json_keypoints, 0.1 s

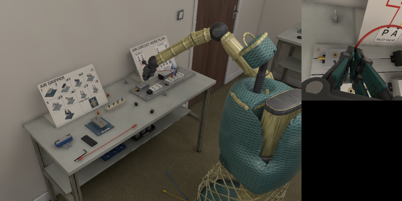R 888 201 937, 58 -2 -81, -3 -100 1, 4. Base. Camera -735 1149 2029, 70 -43 -57, -52 -85 0
{"arm": {"points": [818.7, 204.0, 1035.0, 888.6, 213.4, 937.2, 887.9, 189.0, 937.3]}, "base": [0.0, 0.0, 0.000]}

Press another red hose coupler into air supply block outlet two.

{"arm": {"points": [817.5, 203.7, 1030.7, 887.3, 210.8, 932.9, 886.7, 190.8, 933.1]}}
